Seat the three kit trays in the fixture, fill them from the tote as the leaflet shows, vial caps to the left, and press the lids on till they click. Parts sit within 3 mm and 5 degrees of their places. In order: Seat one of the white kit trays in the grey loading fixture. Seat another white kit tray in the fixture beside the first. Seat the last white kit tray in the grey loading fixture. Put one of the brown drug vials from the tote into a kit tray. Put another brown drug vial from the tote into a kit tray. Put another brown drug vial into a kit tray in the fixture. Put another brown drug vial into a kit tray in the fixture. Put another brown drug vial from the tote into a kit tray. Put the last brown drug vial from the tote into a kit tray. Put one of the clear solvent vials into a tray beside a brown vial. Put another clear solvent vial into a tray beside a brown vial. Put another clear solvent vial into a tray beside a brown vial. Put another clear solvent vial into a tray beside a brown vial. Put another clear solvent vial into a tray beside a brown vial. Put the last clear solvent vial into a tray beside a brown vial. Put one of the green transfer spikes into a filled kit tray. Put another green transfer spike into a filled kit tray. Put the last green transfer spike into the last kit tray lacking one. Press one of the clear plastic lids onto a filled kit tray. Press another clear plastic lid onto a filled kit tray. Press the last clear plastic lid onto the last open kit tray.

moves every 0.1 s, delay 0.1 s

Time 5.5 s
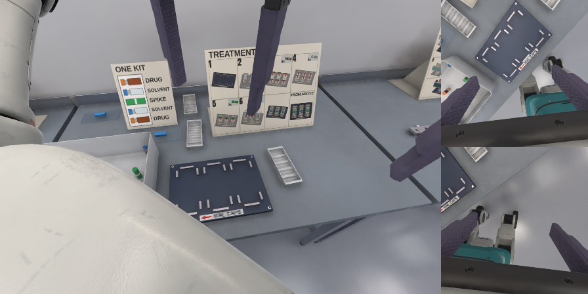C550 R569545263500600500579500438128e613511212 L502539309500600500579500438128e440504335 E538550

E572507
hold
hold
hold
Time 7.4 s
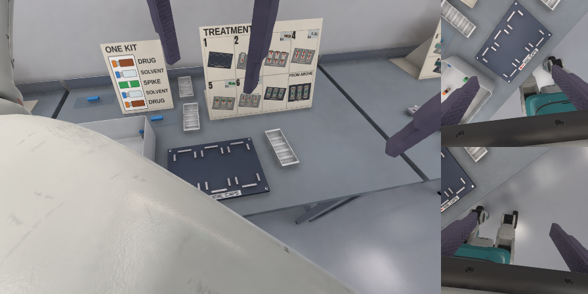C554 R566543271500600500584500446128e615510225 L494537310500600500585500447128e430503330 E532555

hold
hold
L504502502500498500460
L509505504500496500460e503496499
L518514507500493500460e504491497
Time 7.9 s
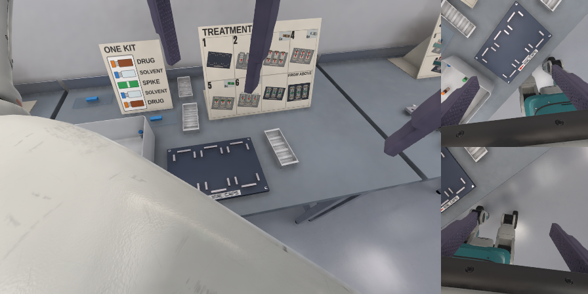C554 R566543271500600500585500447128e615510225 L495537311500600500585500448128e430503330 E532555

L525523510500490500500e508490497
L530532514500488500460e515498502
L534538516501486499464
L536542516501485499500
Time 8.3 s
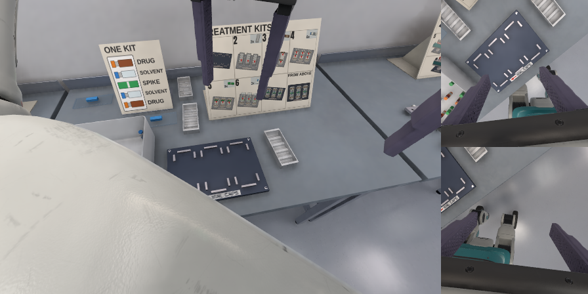C554 R565544271500600500585500447128e615510225 L507549316499600500593500463076e434500329 E532555

L536543515500485499500
L536543515500485499500
L535544516501485499500
L534545515501486499500
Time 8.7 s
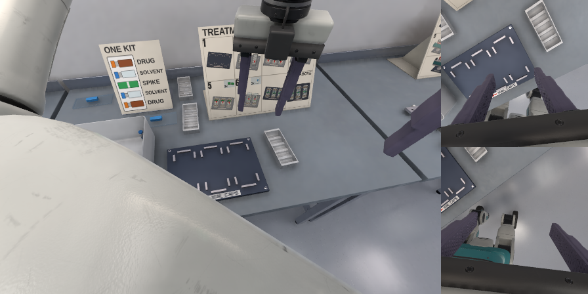C554 R565544271500600500585500447128e615510225 L520566322499600499598501482069e447506332 E532555

L534545514500486499500
L533546514500487499500
L532547514501487499500
L530547513501487499500
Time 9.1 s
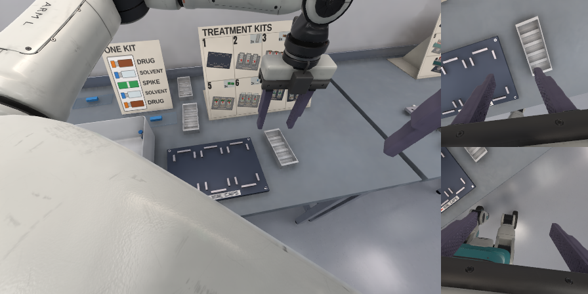C554 R565544271500600500585500447128e615510225 L537588329499600499600501505069e461515334 E532555

L528547511501489499500
L522544509501491499500
L516537507500493499500e516520496
L509527504500496499500e509512497
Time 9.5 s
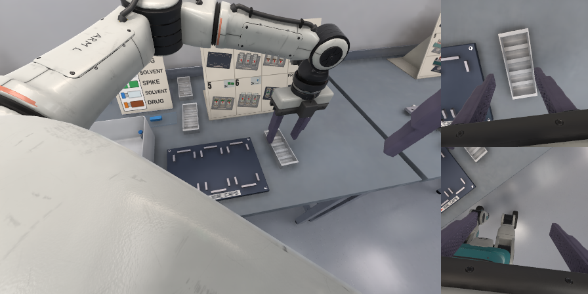C554 R565544271500600500585500447128e615510225 L547608333499600500598501521069e473527332 E532555

L504517502
L502508500
hold
hold
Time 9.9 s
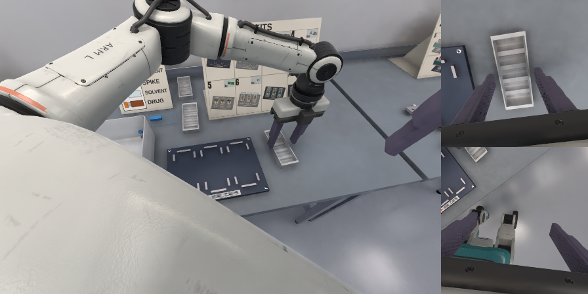C554 R566543271500600500585500447128e615510225 L549614334499600500597501523069e476530331 E532555

hold
L500506500
L499512500
L499515500
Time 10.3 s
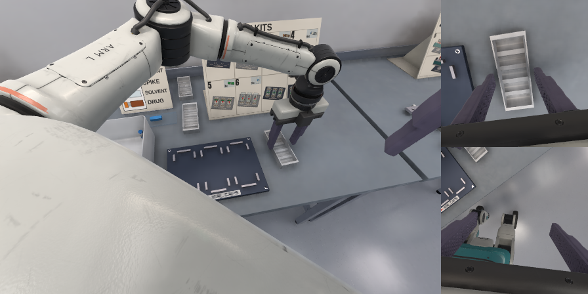C554 R565543271500600500585500447128e615510225 L549616334500600500597500523069e476531331 E532555

L499514500500499500479
L500509500
L501503500
L501500500
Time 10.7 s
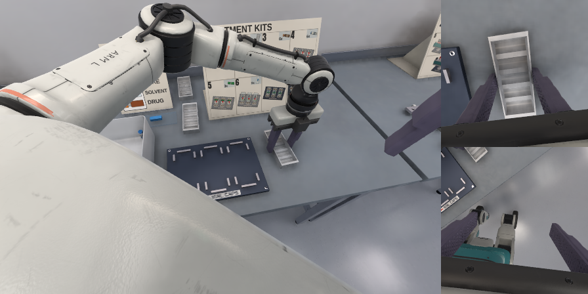C554 R565543271500600500585500447128e615510225 L549620334500600500597500524060e476534331 E532555

hold
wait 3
L499494499
L496487498
L484481494500501500500
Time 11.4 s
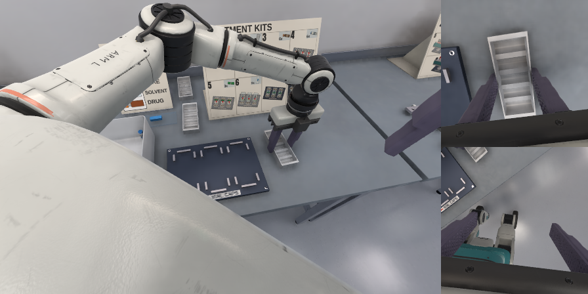C554 R565543271500600500585500447128e615510225 L549619334500600500597500524057e476534331 E532555

L470479490
L457481485500501500500e459481511
L448485481499502500500e453481509
L443490479499502501500e448489507
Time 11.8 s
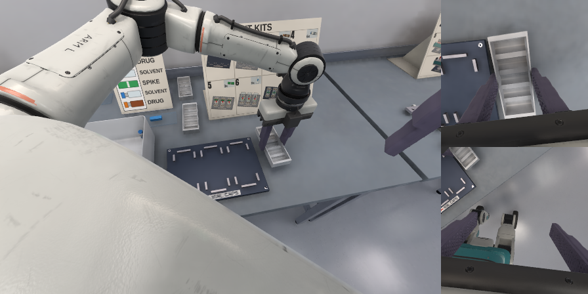C554 R566543271500600500585500447128e615510225 L537611330501600501597499522057e463527335 E532555

L442495479e450493503
L442499479499501501500
L443503479499502501500
L450507481
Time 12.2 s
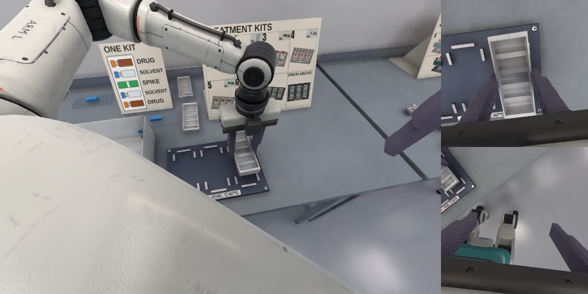C554 R566543271500600500585500447128e615510225 L516608322501600501598499520057e440523337 E532555

L460511484499501502500
L475513490
L489513496
L497508499
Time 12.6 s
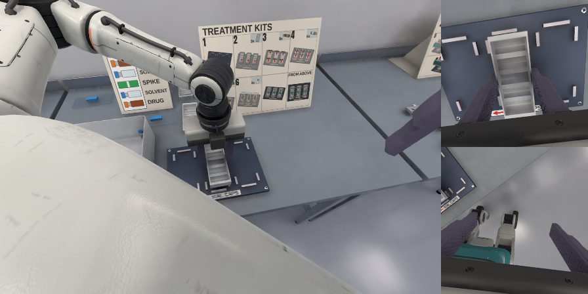C554 R566543271500600500585500447128e615510225 L495612314500600500598500518057e425526335 E532555

hold
hold
L499502501
L500504501
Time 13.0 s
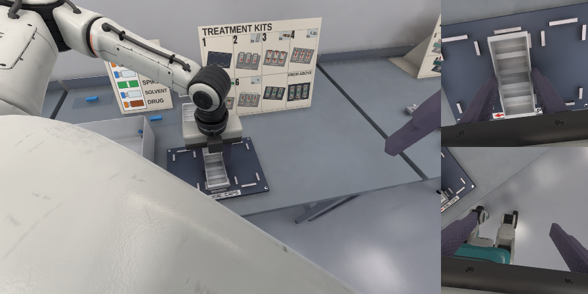C554 R566543271500600500585500447128e615510225 L494614314500600500598500518057e425527335 E532555

L500505501
L500505500
L500505500
L500505500
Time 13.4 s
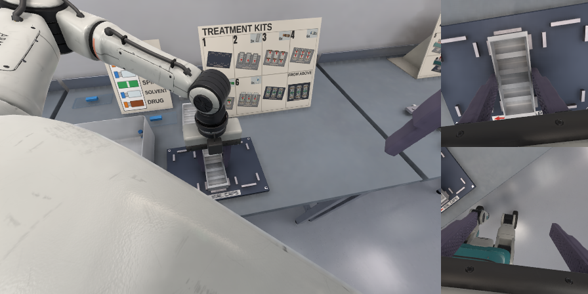C554 R565543271500600500585500447128e615510225 L494616314500600500598500518057e425528335 E532555

hold
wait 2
L500501500500500500515
L500501500500500500510
hold
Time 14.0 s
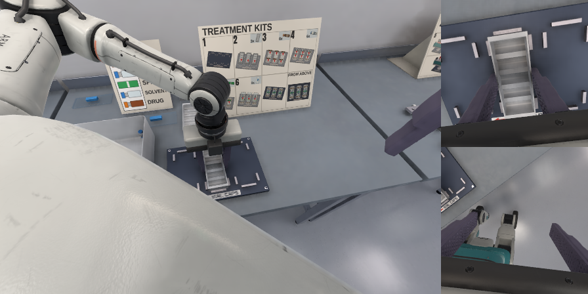C554 R565543271500600500585500447128e615510225 L494617314500600500598500518057e425528335 E532555

hold
hold
hold
hold
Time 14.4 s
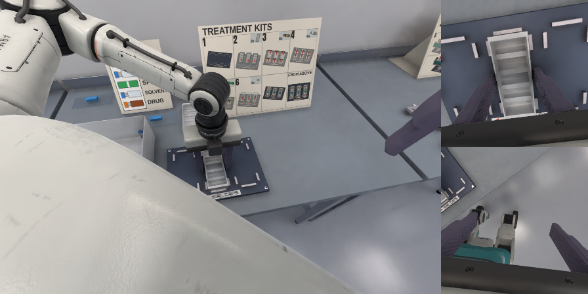C554 R566543271500600500585500447128e615510225 L494617314500600500598500518067e425528335 E532555

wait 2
L500494500
L499488501500501500500
L497481509500505500500e490489497
L493478519500510500460e484488494
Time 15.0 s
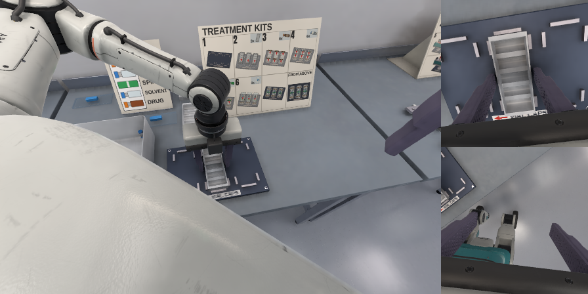C554 R565543271500600500585500447128e615510225 L494615314500600500598500518067e424527334 E532555

L487482534500517500460e477492491
L482488546500524500460
L480493552500528500500
L480496554501529501500
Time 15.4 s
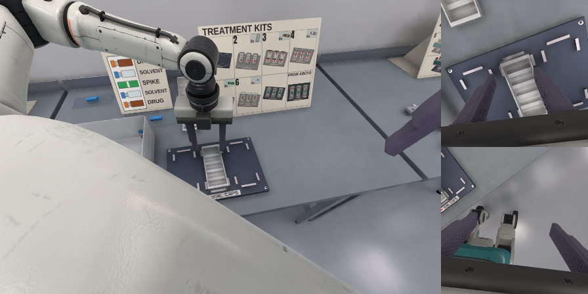C554 R566543271500600500585500447128e615510225 L489607328501600500600499493067e415524331 E532555

L480498554501529501470
L480499554501529500500
L480500554501528500500
L480501554501528501500e504499502
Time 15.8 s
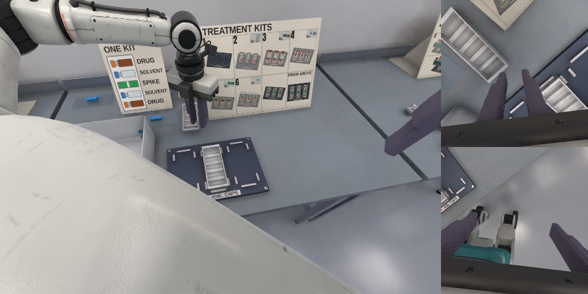C554 R565543271500600500585500447128e615510225 L480606352501600499587499451027e409526329 E532555

L480503554501529501500e510499505
L481504554502529500500e512501506
L480506554502529500500
L481507553501528500500
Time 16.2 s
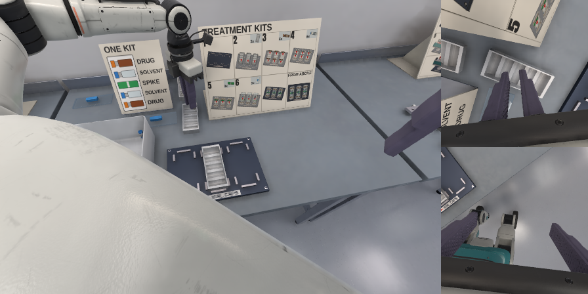C554 R565543271500600500585500447128e615510225 L472606373500600499563499422018e413527330 E532555

L484509546501524501500
L487511537502520501500
L492511524502513500500
L496509513502507500500
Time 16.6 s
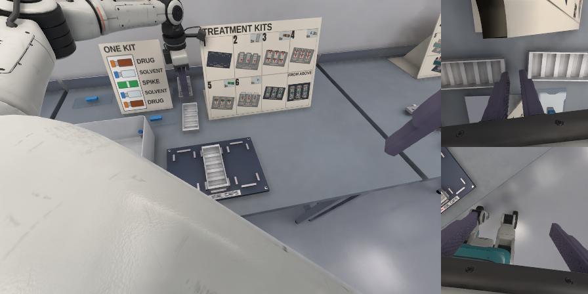C554 R565543271500600500585500447128e615510225 L464610395500600499526499403018e423530334 E532555

L500505506
L501502502501501501500
hold
hold
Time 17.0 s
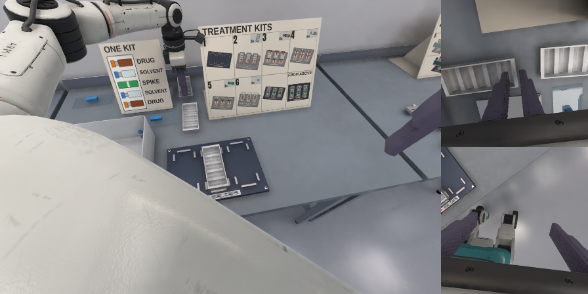C554 R566543271500600500585500447128e615510225 L463613399500600500520500402018e425532335 E532555

L500506500
L500511500
L501513500
L501512500500500500482
